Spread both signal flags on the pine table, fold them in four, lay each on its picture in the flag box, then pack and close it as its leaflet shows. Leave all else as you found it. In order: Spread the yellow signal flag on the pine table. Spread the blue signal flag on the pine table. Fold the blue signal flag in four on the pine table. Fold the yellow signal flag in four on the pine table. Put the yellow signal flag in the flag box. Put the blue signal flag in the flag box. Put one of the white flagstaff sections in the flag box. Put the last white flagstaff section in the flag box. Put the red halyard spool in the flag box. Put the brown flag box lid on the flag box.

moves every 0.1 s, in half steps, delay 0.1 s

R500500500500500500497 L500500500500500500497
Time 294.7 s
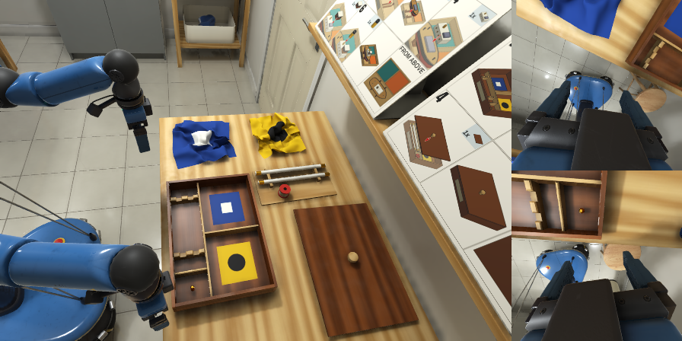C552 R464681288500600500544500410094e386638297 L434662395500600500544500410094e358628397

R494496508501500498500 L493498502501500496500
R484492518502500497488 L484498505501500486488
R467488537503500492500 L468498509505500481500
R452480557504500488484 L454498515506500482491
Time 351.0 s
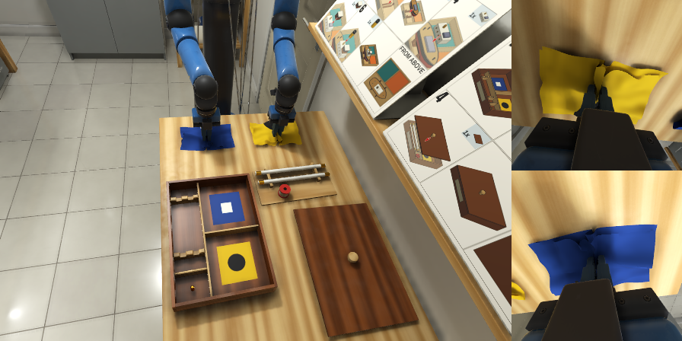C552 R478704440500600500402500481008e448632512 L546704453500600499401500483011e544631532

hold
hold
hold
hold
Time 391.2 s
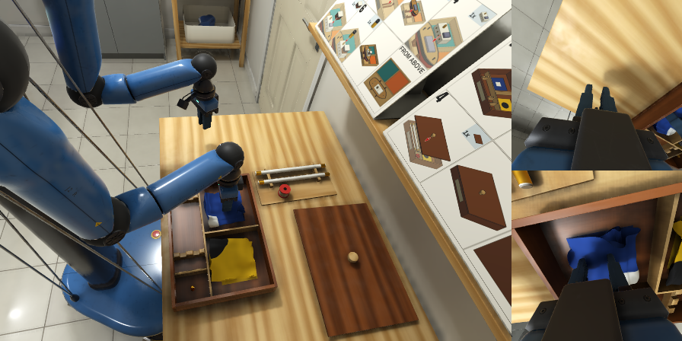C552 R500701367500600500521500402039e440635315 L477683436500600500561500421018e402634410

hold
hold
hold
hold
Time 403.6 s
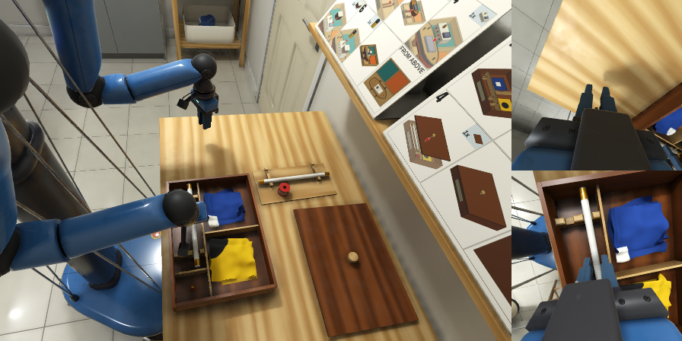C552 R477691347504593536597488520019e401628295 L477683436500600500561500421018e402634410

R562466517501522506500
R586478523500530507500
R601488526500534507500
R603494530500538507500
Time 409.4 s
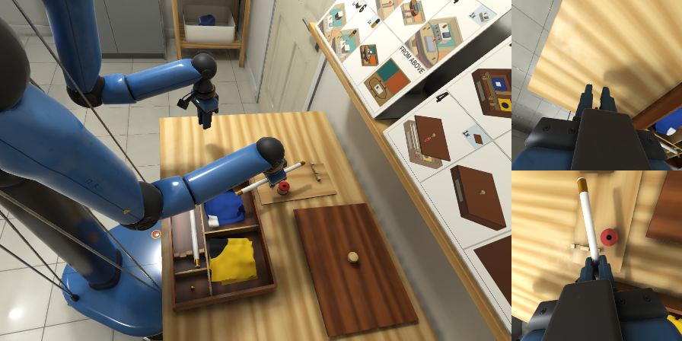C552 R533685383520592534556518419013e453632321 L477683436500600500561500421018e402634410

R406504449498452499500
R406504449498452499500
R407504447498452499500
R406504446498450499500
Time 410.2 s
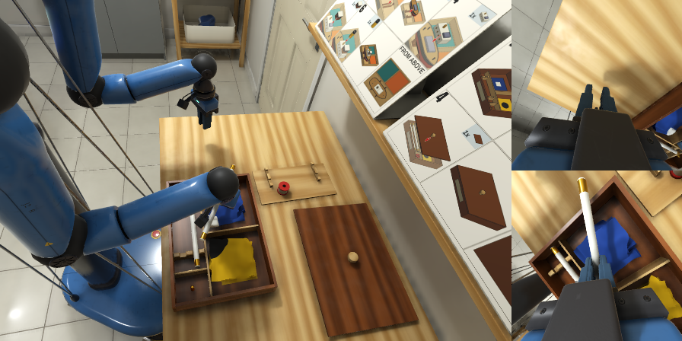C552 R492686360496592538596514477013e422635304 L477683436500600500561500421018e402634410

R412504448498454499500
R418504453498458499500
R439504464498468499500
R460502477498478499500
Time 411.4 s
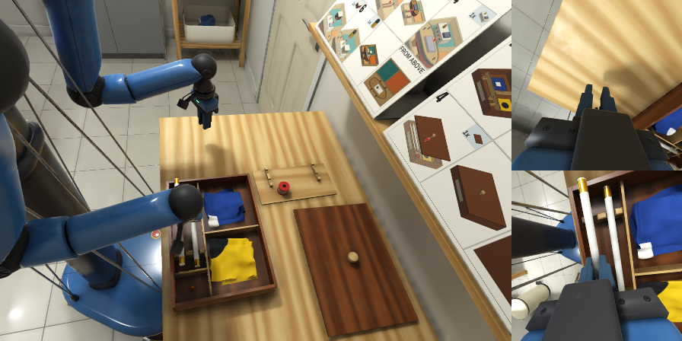C552 R467689345482593531597512521013e404630297 L477683436500600500561500421018e402634410

R500530500
R500526500
R500520500
R500516500
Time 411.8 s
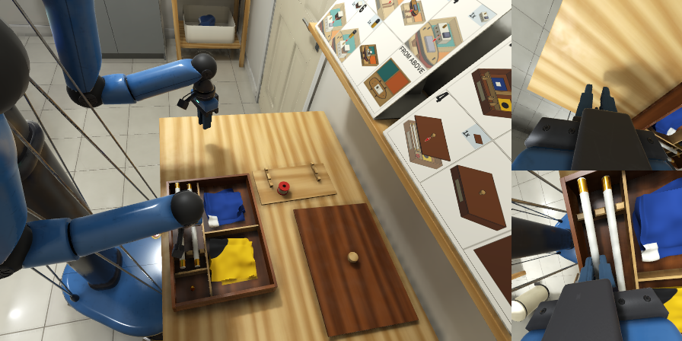C552 R467694345482593531597512521013e405630297 L477683436500600500561500421018e402634410

R500512500
R500506500
hold
hold
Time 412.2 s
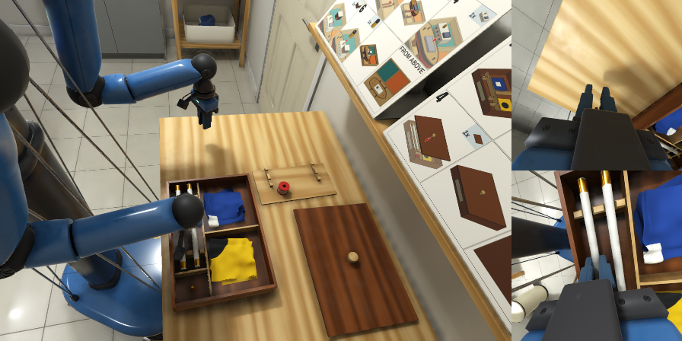C552 R468698345482593531597512521013e405630297 L477683436500600500561500421018e402634410

R498500499500500500510
R498500499500500500506
hold
hold
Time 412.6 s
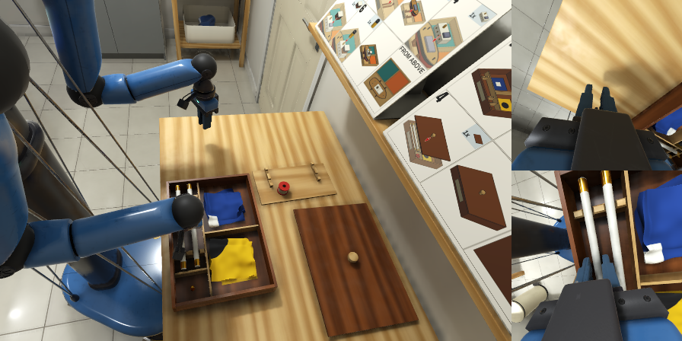C552 R467698345482593531597512521023e405630297 L477683436500600500561500421018e402634410

hold
hold
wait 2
R500488500
R502474501
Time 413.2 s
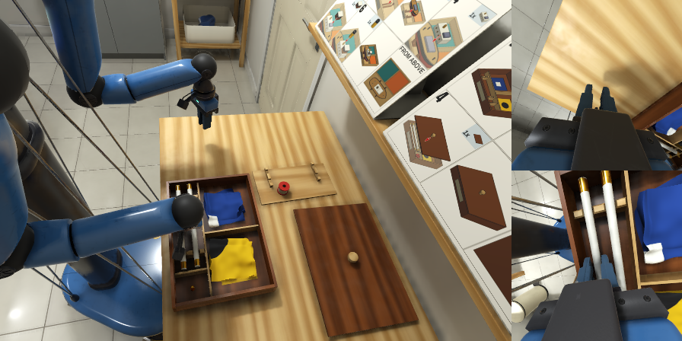C552 R467698345482593531597512521019e405630297 L477683436500600500561500421018e402634410

R510458500500504500500
R524448498500510500500
R552456497501524498500
R580470498501536498500
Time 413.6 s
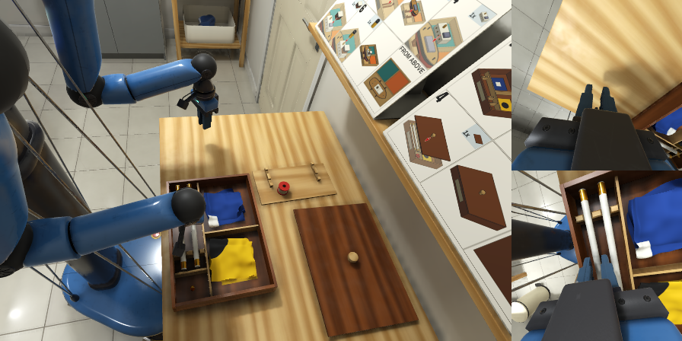C552 R470689345483593532598512517019e405630298 L477683436500600500561500421018e402634410

R601480496501544498500
R612486495501550498500
R611490496500552497500
R603492500500552497500
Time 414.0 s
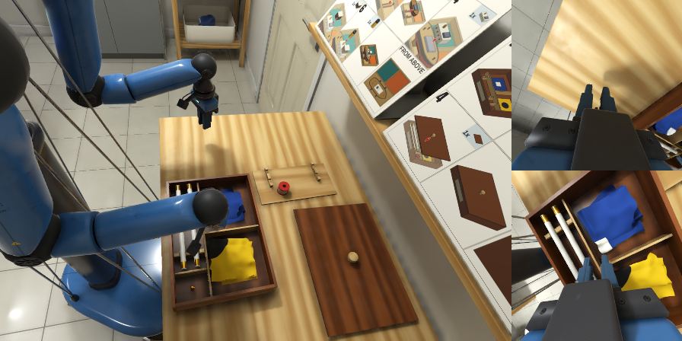C552 R491684344496593536598511485019e416634305 L477683436500600500561500421018e402634410

R595496504500552497500
R590498508500552497500
R584498511500550497500
R580498513498550496500
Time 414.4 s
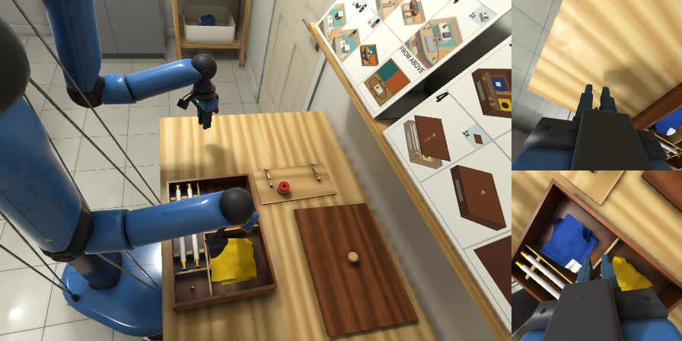C552 R512683345511593535585509448019e428635308 L477683436500600500561500421018e402634410

R575498517498552496500
R567498521498552496500
R560500523498552496500
R555500527500552497500
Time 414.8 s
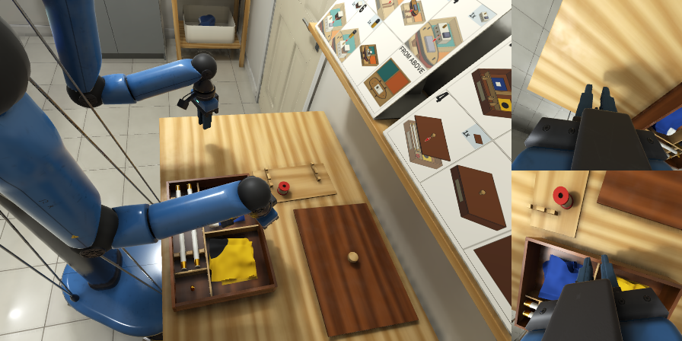C552 R528683348524593528562507422019e438635310 L477683436500600500561500421018e402634410

R550498530500552497500
R544498531498552499500
R538498536498552499500
R531500541497552498500
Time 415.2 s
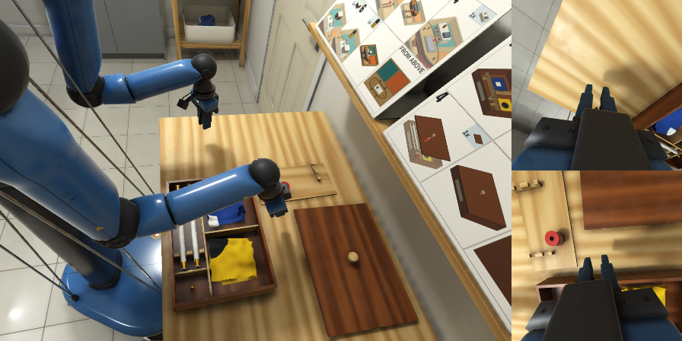C552 R539683354534593515527505404019e447634315 L477683436500600500561500421018e402634410

R525500544497552498500
R521498546498552499507
R515500549498552499500
R510502553497552500519
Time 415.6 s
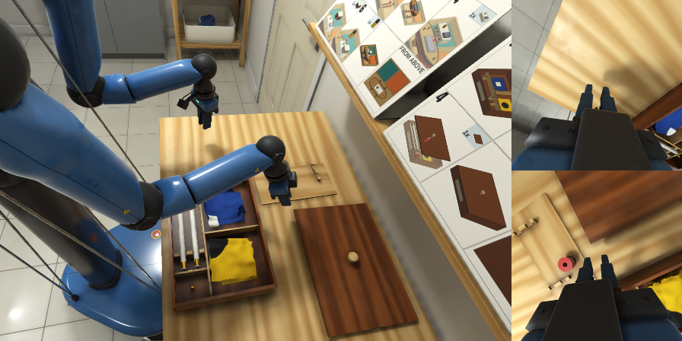C552 R547683364538592496483503402019e457631324 L477683436500600500561500421018e402634410

R502504557497552500500
R497506560500552500531
R492506560500550500500
R492504554499544502508
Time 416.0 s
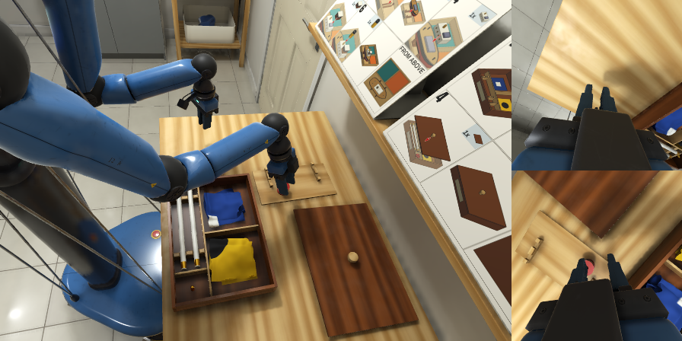C552 R548684375534592482450501413040e467624337 L477683436500600500561500421018e402634410

R493502542499534502500
R495502526500522500500
R498500513500510500500
hold
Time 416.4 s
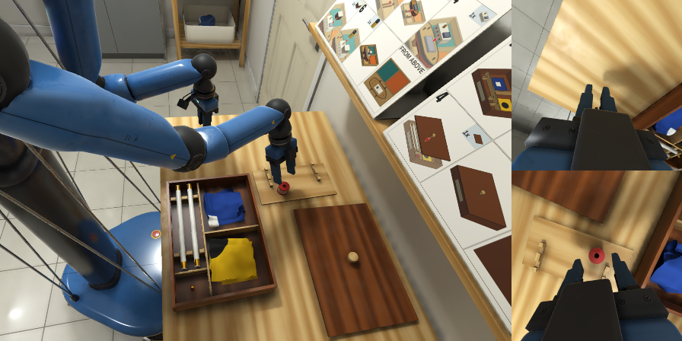C552 R546685386526592471426500433055e475615349 L477683436500600500561500421018e402634410

hold
hold
R502510497
R506520492
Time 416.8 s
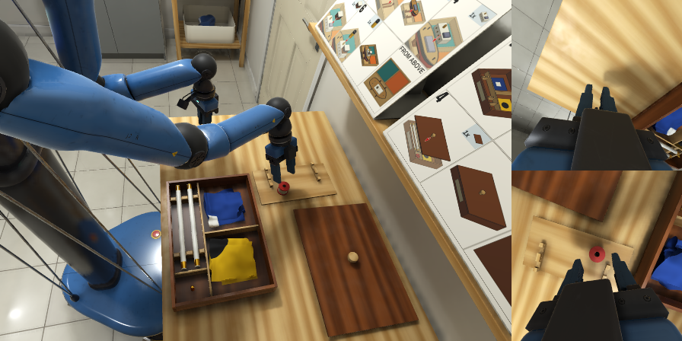C552 R546685387526592471425500434055e475614349 L477683436500600500561500421018e402634410

R508532489
R508540489
R506540492
R504532495
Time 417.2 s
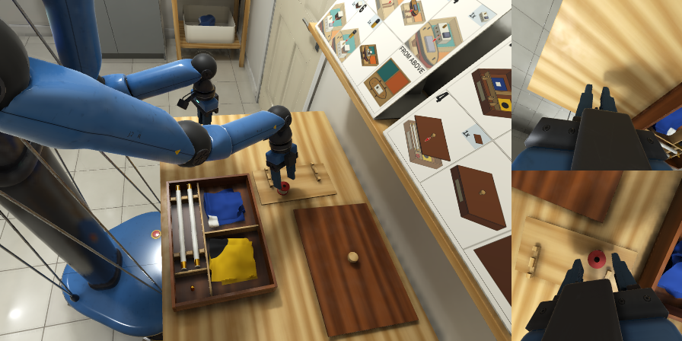C552 R548692385526592470425500434055e477613350 L477683436500600500561500421018e402634410

R501524498
R500514500
R500506500
hold
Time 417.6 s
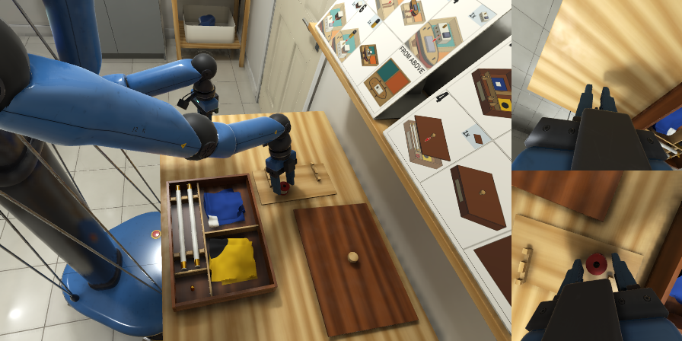C552 R548698384526592470425500434055e480609352 L477683436500600500561500421018e402634410

hold
R500500500500502500460
R500500500500502500460
R499498502500500500460
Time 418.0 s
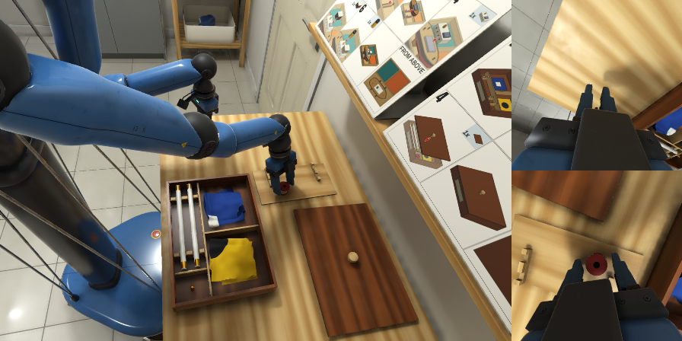C552 R548698384526592470424500434055e481609353 L477683436500600500561500421018e402634410

hold
R498500499
R498500499500500500460
hold
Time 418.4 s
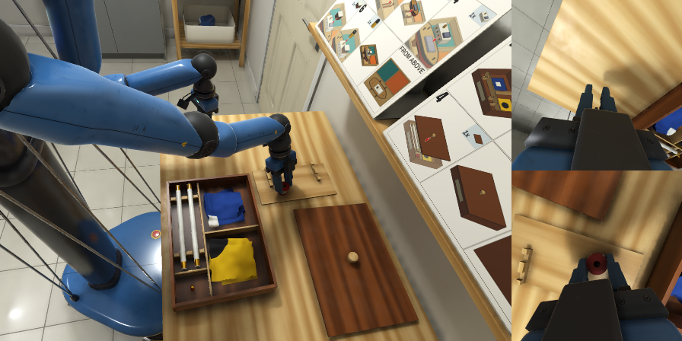C552 R548698384526592471425500434037e480609353 L477683436500600500561500421018e402634410

R500500500
hold
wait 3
R500486500
R501470498
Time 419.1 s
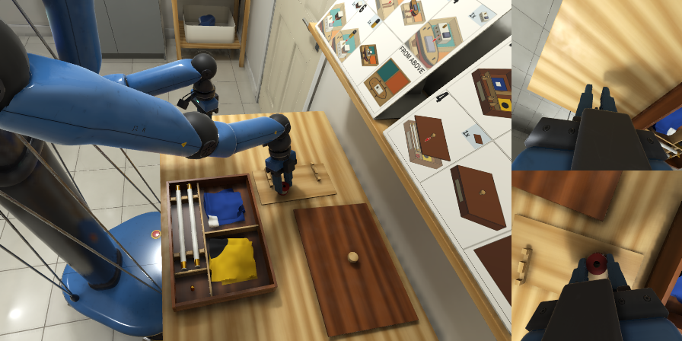C552 R548697384526592470424500434036e480609352 L477683436500600500561500421018e402634410

R496454495
R490442487500502500500
R474446468500506500500
R460458447500510500500
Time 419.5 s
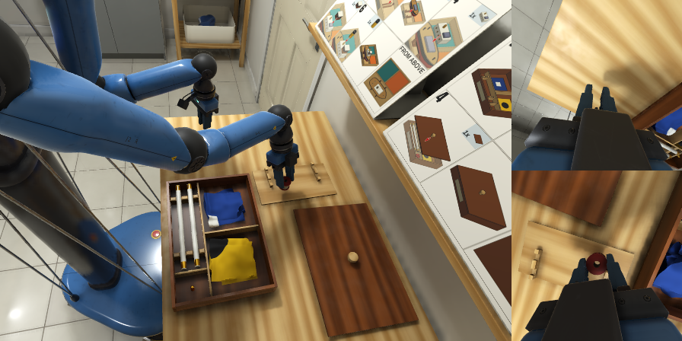C552 R547687382526592471424501435036e475616347 L477683436500600500561500421018e402634410

R446472429497512500500
R436482419497514500500
R434490415500516500500
R434494415500516500500
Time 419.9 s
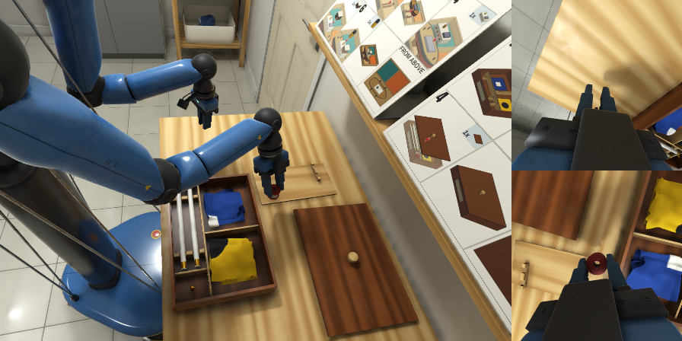C552 R534681367523592469418501442036e462627334 L477683436500600500561500421018e402634410

R434500415497514500500
R433504414497516500500
R433504414499516502500
R434504415499514502500
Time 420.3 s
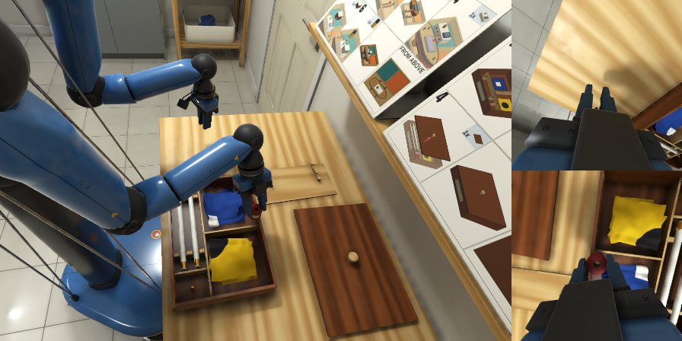C552 R520681348519592466412501452036e448634320 L477683436500600500561500421018e402634410

R433506416497514500500
R433506416498516499500
R433504416500516500500
R433504416499514502500
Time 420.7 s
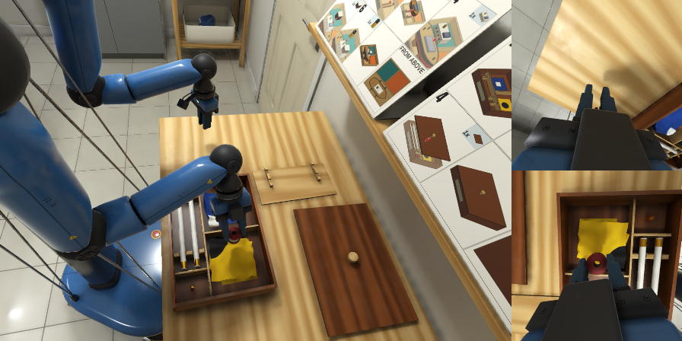C552 R505682330515592465407501462036e432635308 L477683436500600500561500421018e402634410

R435504418497514500500
R436504419498516499500
R438504420500514500500
R443502426499512502500
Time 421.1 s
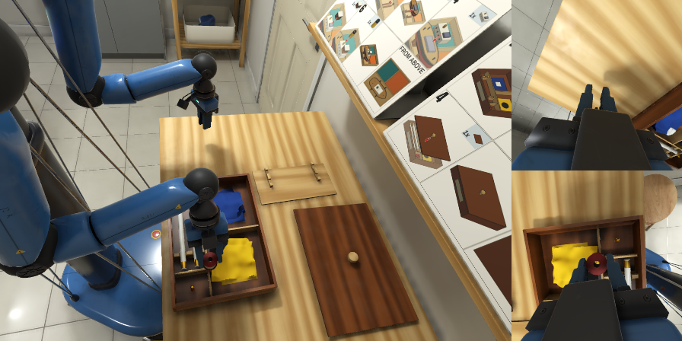C552 R492683314512592463404501472036e414633299 L477683436500600500561500421018e402634410

R456502446497510500500
R471502465498506499500
R488500483
R496500495
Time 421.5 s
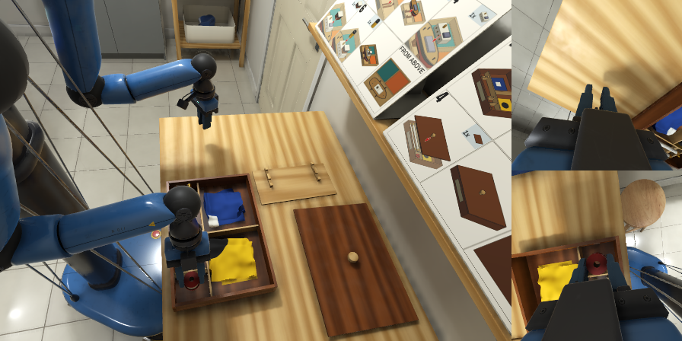C552 R482683301509592462402500478036e401629298 L477683436500600500561500421018e402634410

hold
hold
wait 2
R499504502
R500510503
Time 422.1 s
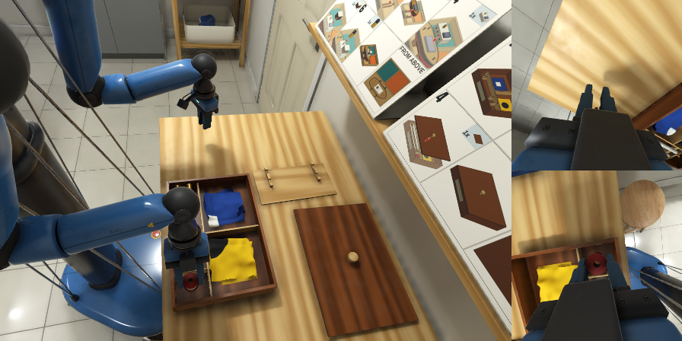C552 R482683300509592462402500479036e400629298 L477683436500600500561500421018e402634410

R502520504
R502526504
R500526503
R500522503500502500500
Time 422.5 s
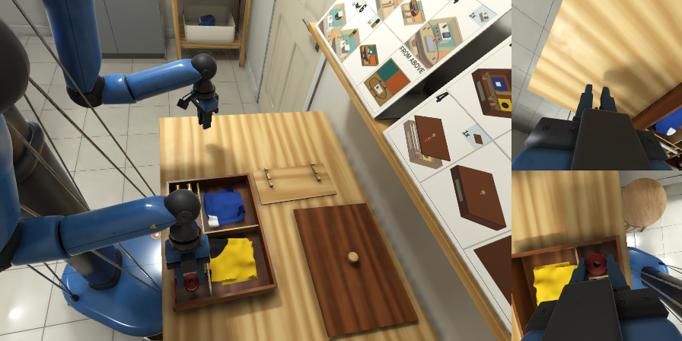C552 R482687301509592462402500479036e401629298 L477683436500600500561500421018e402634410

R499518502
R500514500
R500510500
hold
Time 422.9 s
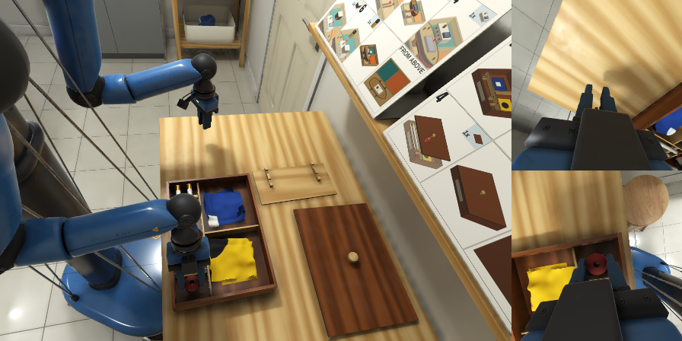C552 R482692301508592462402500479036e402629298 L477683436500600500561500421018e402634410

R500502500
hold
R499500502
hold
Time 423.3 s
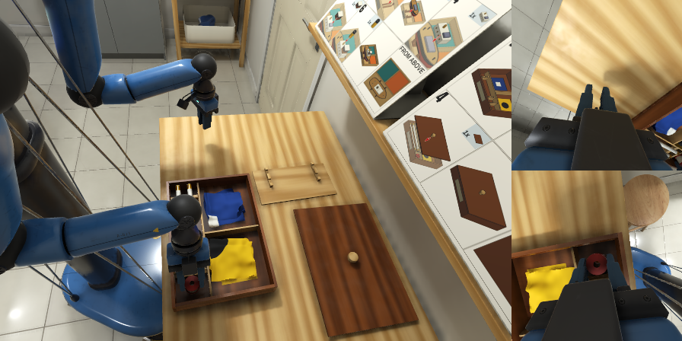C552 R482693301508592461402500479036e402629298 L477683436500600500561500421018e402634410

hold
R500502500
R500506500
R500510500
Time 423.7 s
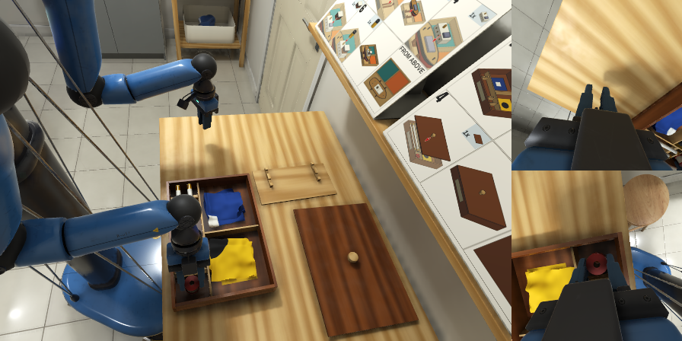C552 R482693301508592461402500479036e402629298 L477683436500600500561500421018e402634410

R502514501
R502516501
R500514500
R500510500
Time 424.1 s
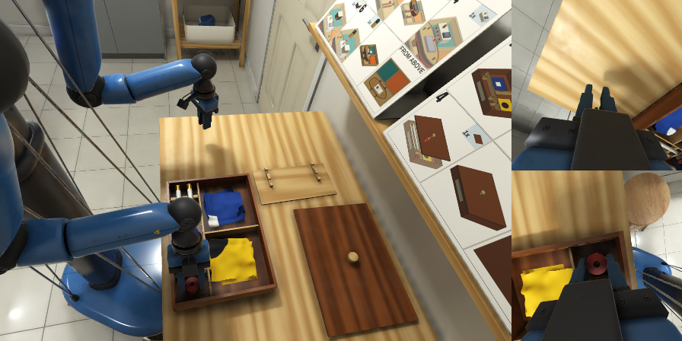C552 R482695301508592461402500480036e403629298 L477683436500600500561500421018e402634410

R502508501
hold
hold
R500500500500500500500
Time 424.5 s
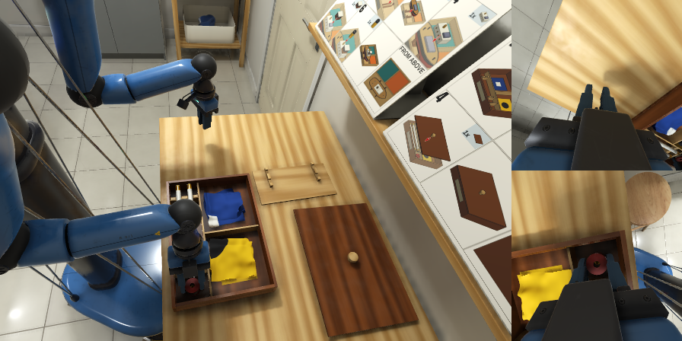C552 R482697301508592461402500479036e403629298 L477683436500600500561500421018e402634410

hold
hold
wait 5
R500500500500500500510
R500500500500500500508
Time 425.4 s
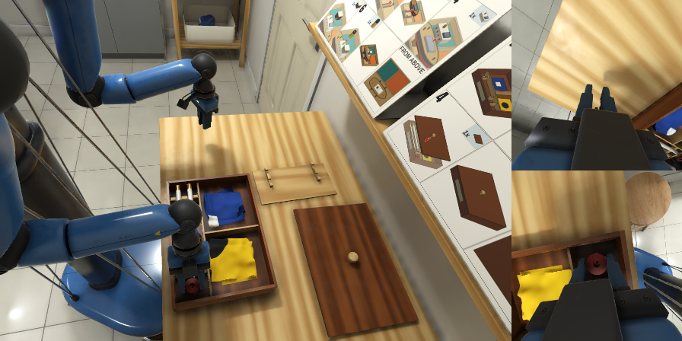C552 R482697301508592461402500480036e403629298 L477683436500600500561500421018e402634410

hold
hold
hold
hold
R500488500
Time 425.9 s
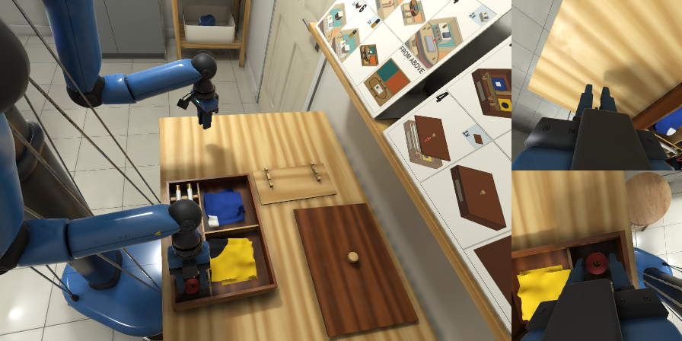C552 R482697301508592461402500480044e403629298 L477683436500600500561500421018e402634410

R502476501502498501500
R505460504
R512448504498494499500
R537450508497484498500
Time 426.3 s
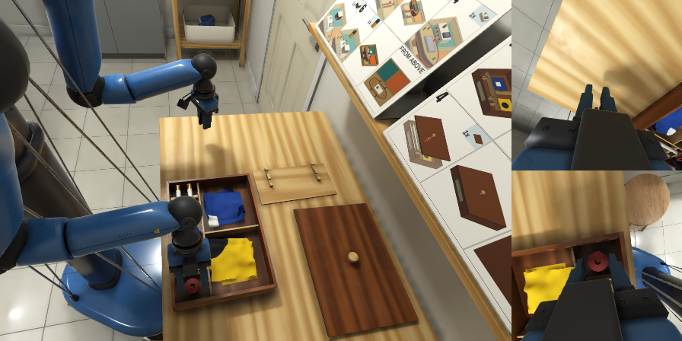C552 R483692302508592462402500479044e402629298 L477683436500600500561500421018e402634410

R563464513496474499500
R587478518494466498500
R603488520492460497500
R609494522491456496500
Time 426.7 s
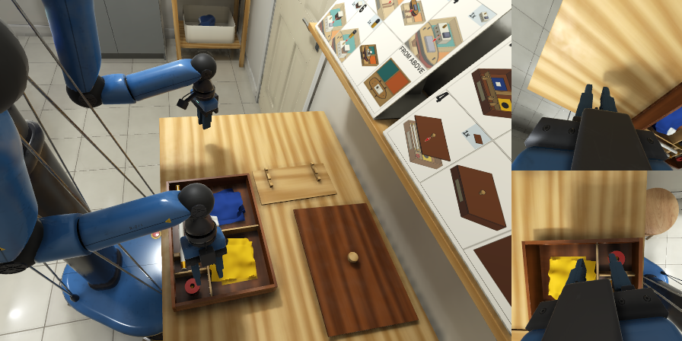C552 R495684304517591462408500461044e410632301 L477683436500600500561500421018e402634410

R607498524492454494500
R607500524493454492500
R609498522495454494500
R609498522495454494500
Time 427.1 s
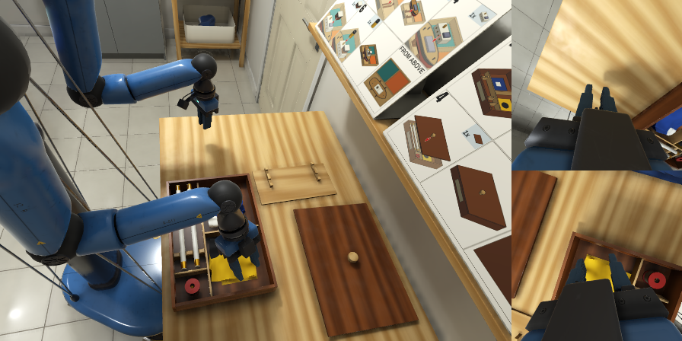C552 R519683309533588464427500432044e424635306 L477683436500600500561500421018e402634410

R607500524496454492500
R609500525497454490500
R607500524497454490500
R607500524497456490500
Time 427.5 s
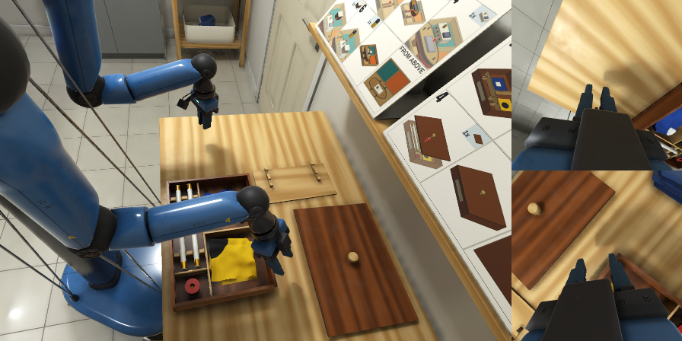C552 R540683314546585474450500413044e438635310 L477683436500600500561500421018e402634410

R606500523497456490500
R606500523499456492500
R603504523500456490506
R597508521502458491500
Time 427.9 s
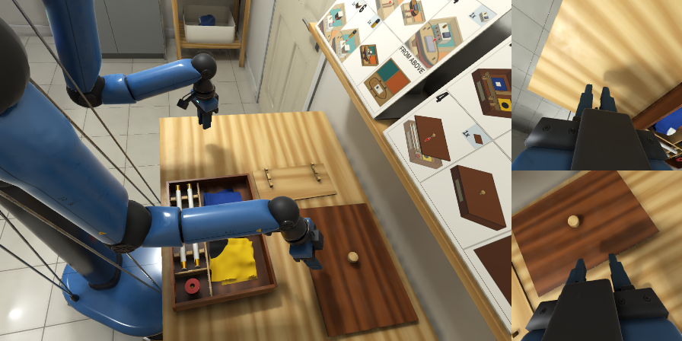C552 R567683320559581492486500401044e454633312 L477683436500600500561500421018e402634410

R587510518502462491507
R565508514500472493500
R541506509501482496500
R519502505
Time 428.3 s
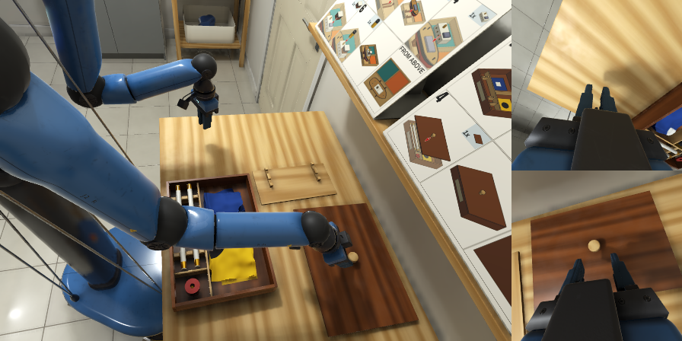C552 R586685323563577508514499401051e470628312 L477683436500600500561500421018e402634410

hold
hold
hold
hold
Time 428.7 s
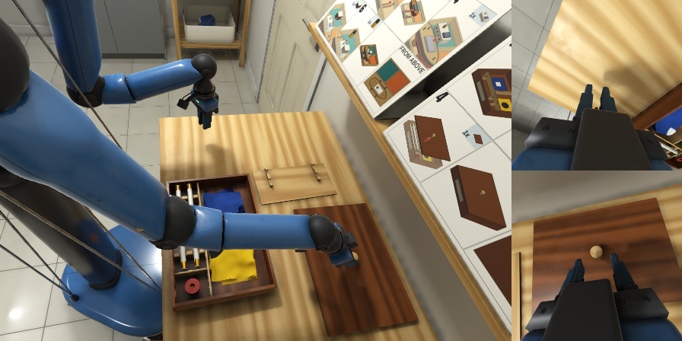C552 R589685324564576511517500402051e473626312 L477683436500600500561500421018e402634410

R503508502500498500500
R509516504
R518526503
R524532505
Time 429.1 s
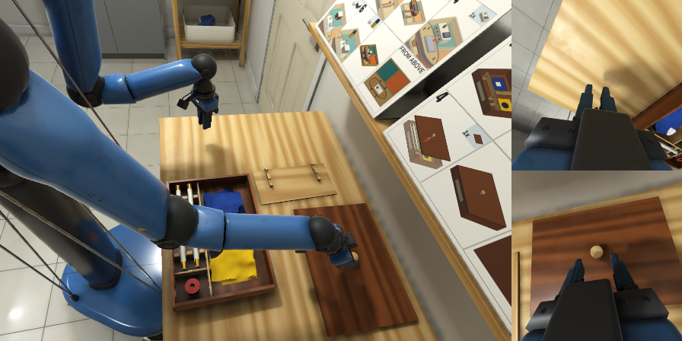C552 R590687324563576512518500402051e474626312 L477683436500600500561500421018e402634410

R524534505
R524532505
R521528506
R515520504
